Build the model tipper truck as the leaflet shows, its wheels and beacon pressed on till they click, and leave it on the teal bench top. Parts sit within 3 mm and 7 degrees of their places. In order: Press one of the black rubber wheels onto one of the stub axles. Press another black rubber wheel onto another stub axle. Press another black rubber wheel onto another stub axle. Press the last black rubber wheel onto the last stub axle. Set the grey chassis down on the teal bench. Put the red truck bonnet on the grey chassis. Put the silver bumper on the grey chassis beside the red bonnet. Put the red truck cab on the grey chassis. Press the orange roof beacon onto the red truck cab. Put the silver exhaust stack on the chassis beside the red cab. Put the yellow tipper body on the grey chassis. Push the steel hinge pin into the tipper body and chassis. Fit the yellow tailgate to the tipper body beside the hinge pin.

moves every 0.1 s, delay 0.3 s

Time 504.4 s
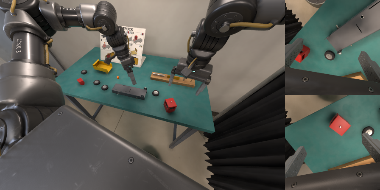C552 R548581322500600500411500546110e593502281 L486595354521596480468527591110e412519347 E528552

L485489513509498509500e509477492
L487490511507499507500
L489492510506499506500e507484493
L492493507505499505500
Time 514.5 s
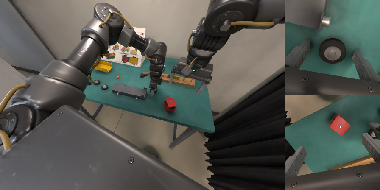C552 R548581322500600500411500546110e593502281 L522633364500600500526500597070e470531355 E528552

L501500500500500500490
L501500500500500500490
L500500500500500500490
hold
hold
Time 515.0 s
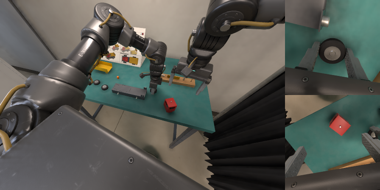C552 R548581322500600500411500546110e593502281 L522633364500600500526500597049e470531355 E528552

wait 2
L500492500
L500484500
L500475499
L499471498
L498467498e493476495
L495466499
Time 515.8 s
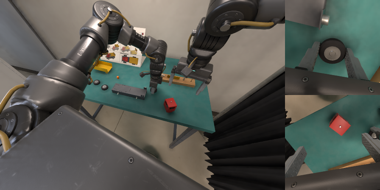C552 R548581322500600500411500546110e593502281 L522629364500600500526500597049e469527355 E528552

L491468498
L488470498
L487473498
L487476499
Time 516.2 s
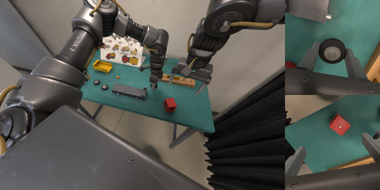C552 R548581322500600500411500546110e593502281 L520617363500600501526499597049e465519353 E528552

L489482499
L492486499e492488495
L496492499
hold
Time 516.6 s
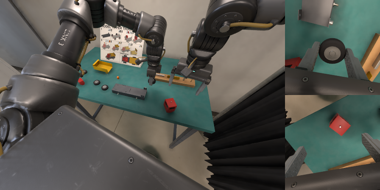C552 R548581322500600500411500546110e593502281 L515607363500600500526499597049e458513351 E528552

hold
hold
E508498
E530490
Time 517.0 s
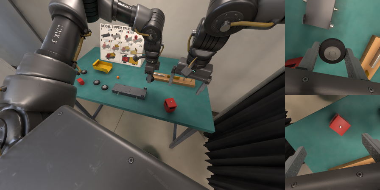C552 R548581322500600500411500546110e593502281 L514604362500600500526500597049e457510350 E528552

E563480
E597468
E623460
E635456
E632458
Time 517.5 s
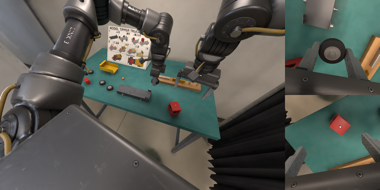C550 R561582314500600500419500559110e599503266 L533605359500600500540500592049e475511355 E536549

E613464
E580474
hold
hold
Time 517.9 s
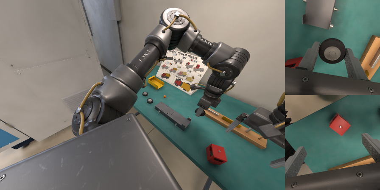C540 R596586269500600500461500592110e604506209 L595608322500600500582500558049e544515349 E568539

hold
hold
hold
hold
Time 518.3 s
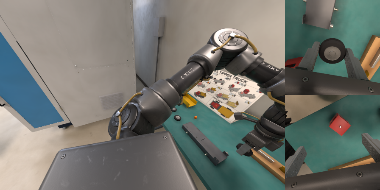C536 R602587249500600500481500598110e598508188 L613610300500600500592500539049e568516337 E580535

hold
B500500501
B500500506
B500500513
B500500522
B500500529
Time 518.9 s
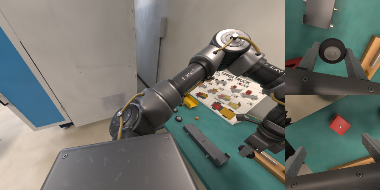C535 R602587248500600500482500598110e597508187 L613610300500600500592500539049e569516337 E580535

B500500536
R499500501 L499500501 B500500543
B500500550
B500500556
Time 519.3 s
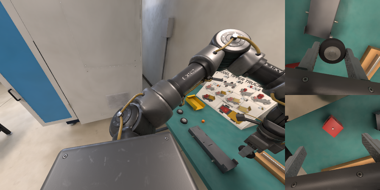C536 R602587248500600500482500598110e597508187 L613610300500600500592500539049e569516337 E580535

L499499501 B500500561
B500500565
R500499501 B500500571
B500500576
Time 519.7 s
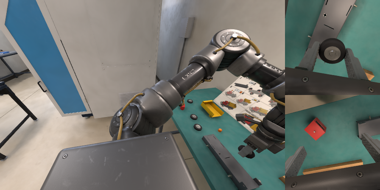C536 R602587248500600500482500598110e597508187 L613610300500600500592500539049e569516337 E580535

B500500580
L499500501 B500500582
R499500500 B500500584
B500500587
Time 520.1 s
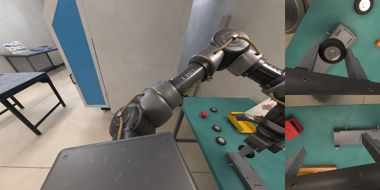C536 R602587249500600500482500598110e597508188 L613610300500600500592500539049e568516337 E580535

B500500587
B500500588
B500500587
B500500586
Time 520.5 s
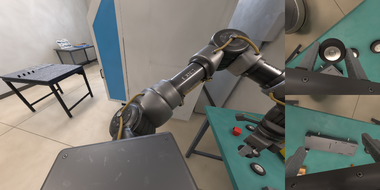C536 R602587249500600500482500598110e597508188 L613610300500600500592500539049e568516337 E580535

B500500584
B500500582
B500500579
B500500574
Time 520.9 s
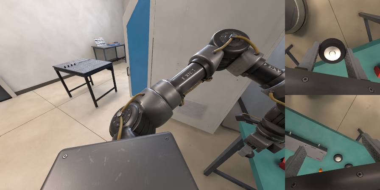C536 R602587249500600500482500598110e597508188 L613610300500600500592500539049e568516337 E580535

B500500570
B500500566
B500500560
L500499499 B500500554
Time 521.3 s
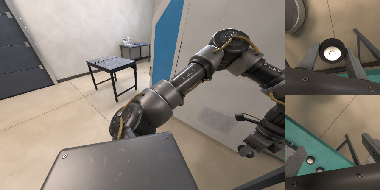C536 R602587249500600500482500598110e597508188 L613610300500600500592500539049e569516337 E580535

B500500548
R500500498 B500500542
L500500499 B500500534
B500500527
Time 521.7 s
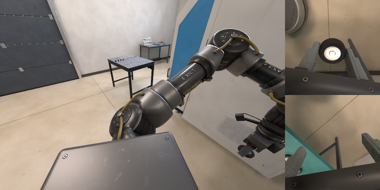C536 R602587249500600500482500598110e597508188 L613610300500600500592500539049e569516337 E580535

L501500498 B500500520
B500500512
R500500499 B501500505
B508500501
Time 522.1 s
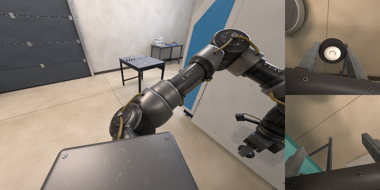C536 R602587248500600500482500598110e597508187 L613610300500600500592500539049e569516337 E580535

B521500500
B535500499
B548500499
B557500500
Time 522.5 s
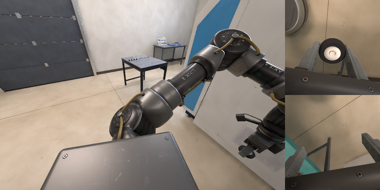C535 R603587248501600500482500598110e599508188 L614609300501600500592499539049e571516337 E580535

R503501500 B562500501
B563500501
B560500500
B555500500
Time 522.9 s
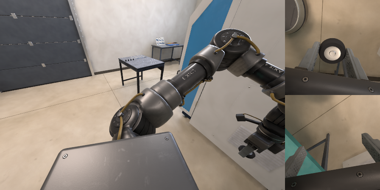C536 R602587248500600500482500598110e597508187 L613610300500600500592500539049e568516337 E580535

B545500501
B534500501
B519500500
B507500498
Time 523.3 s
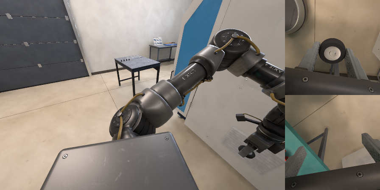C536 R602587248500600500482500598110e597508187 L613610300500600500592500539049e568516337 E580535

B500500493
B499500485
B500500476
L503501499 B500500468
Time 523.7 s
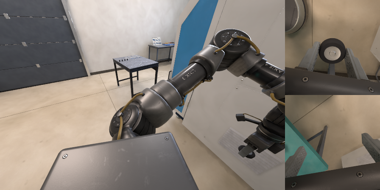C536 R602587248500600500482500598110e597508187 L613610300500600500592500539049e569516337 E580535

R502501498 B500500459
R500500498 L500499498 B500500451
L499499498500501500500 B500500444
L500499498 B500500438
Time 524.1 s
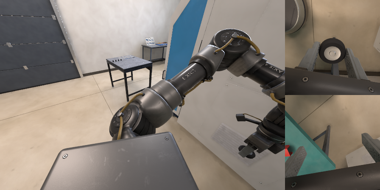C536 R602587248500600500482500598110e597508187 L613610300500600500592500539049e568516337 E580535

R500500499 B500500433
L500500499 B500500428
B500500425
R499499499 B500500419
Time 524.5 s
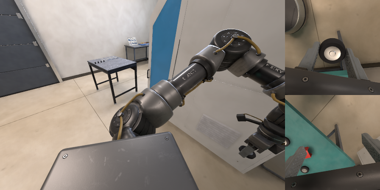C536 R603587248500600500482500598110e597508187 L613610299500600500593500538049e569516336 E580535

B500500417
R500500499 B500500415
B500500415
L500500500 B500500414
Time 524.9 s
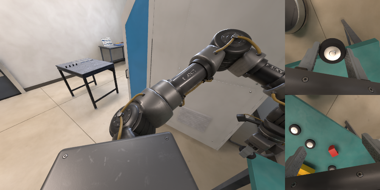C536 R602587248500600500482500598110e597508187 L613610299500600500592500538049e569516337 E580535

B500500414
B500500418
B500500419
B500500423
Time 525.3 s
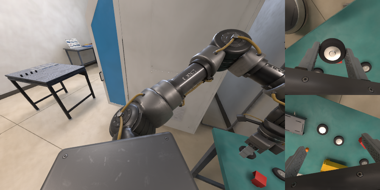C536 R603587248500600500482500598110e597508187 L613610299500600500592500538049e569516336 E580535

B500500428
B500500433
L499499501 B500500439
B500500445
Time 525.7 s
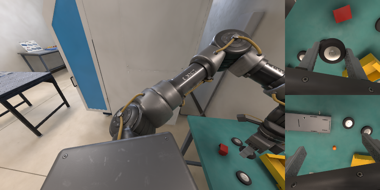C536 R603587248500600500482500598110e597508187 L613610299500600500592500538049e569516337 E580535

B500500453
B500500460
R499499501 B500500469
L499500501 B500500477
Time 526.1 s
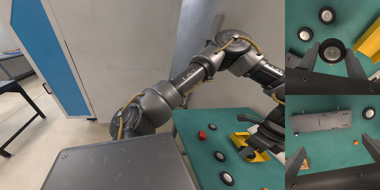C535 R603587248500600500482500598110e597508187 L613610299500600500592500538049e569516337 E580535

R499500502 B500500485
L499500502
hold
hold
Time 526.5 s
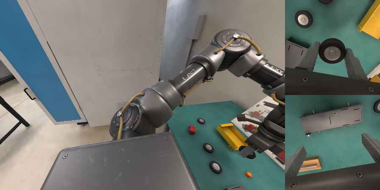C535 R602587248500600500482500598110e597508187 L613610300500600500592500538049e569516337 E580535

hold
hold
hold
E494502
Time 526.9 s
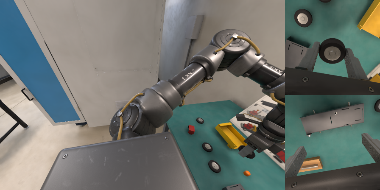C536 R602587248500600500482500598110e597508187 L613610300500600500592500538049e569516337 E580535

E475506
E446512
E412519
E382525
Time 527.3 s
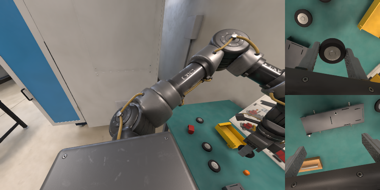C536 R602587251500600500479500598110e598508190 L611610303500600500591500540049e566516339 E578535

E358530
E344533
E340534
E347532
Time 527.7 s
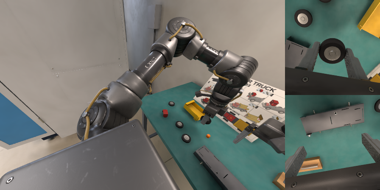C541 R584585291500600500440500580110e606506234 L570608342500600500566500575049e514514356 E554541

E363529
E387524
E419517
hold
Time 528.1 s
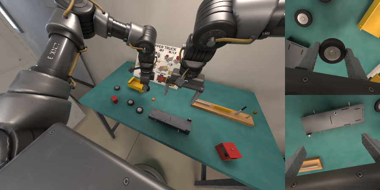C549 R529582329500600500404500528110e582503297 L488605361500600500507500600049e435511338 E516548

hold
hold
hold
hold
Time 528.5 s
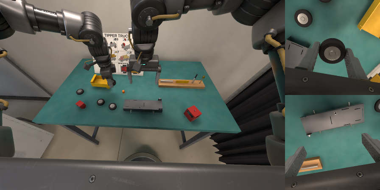C552 R502581333500600500400500500110e561502317 L453604353500600500480500598049e408510317 E501552

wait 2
R500502500500504500486 L499499500502503499500
R500505499500508500500e500499500 L497498501504507497500
R500509498500512500500e499498498 L495496501507511495500
R499511498500514500500e499496497 L494495500508514494500
R499513498500516500500e498498498 L494495500509515494500
